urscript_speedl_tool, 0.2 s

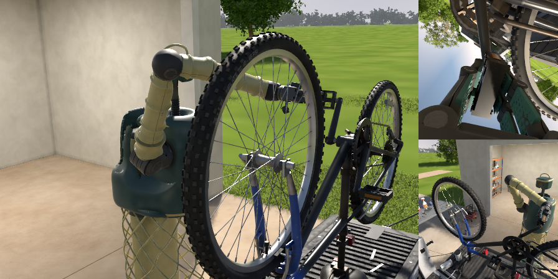R 428 294 1723, 78 7 -62, 57 31 76, 26. Camera 1037, -1 25 97, 100 2 0

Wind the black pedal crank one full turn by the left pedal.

speedl(in_tool([0.047, 0.087, 0.003, 0.00, 0.00, 0.00]), a=5)
rq_move(219)
